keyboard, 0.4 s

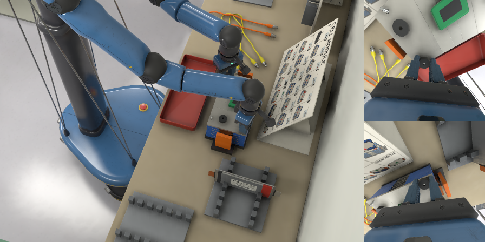R 196 1554 840, 0 100 0, -54 0 -84, 27. L 138 1553 1049, 0 100 0, -89 0 -46, 28. Base. Camera 1677, -1 87 48, 100 2 0

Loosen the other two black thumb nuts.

R> q3 z15 L> d1 s1 q3 z15
